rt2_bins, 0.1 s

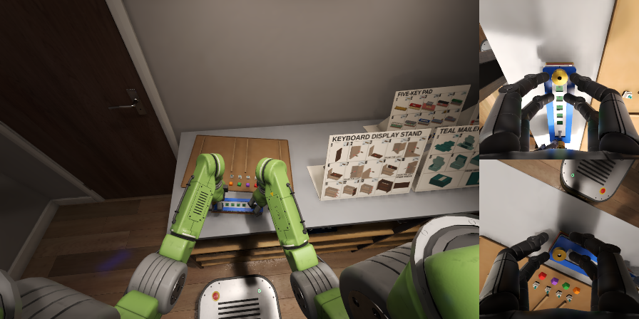R 401 -130 60, 0 0 -100, -40 92 0, 30, tips 18 -23 146, 18 23 146, -18 24 146, -18 -24 147. L 441 51 57, 0 0 -100, 98 -18 0, 30, tips 18 23 147, 18 -23 147, -18 -15 145, -18 15 145. Base. Head -6 52. Camera 107 -8 766, 61 -6 -79, -10 -100 0

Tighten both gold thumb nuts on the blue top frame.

0 129 126 128 128 127 170 193 128 128 128 128 128 128 128 128 128 128 128 128 131 129 128 130 128 171 192 128 128 128 128 128 128 128 127 128 128 128 128 128 128 128 128 128
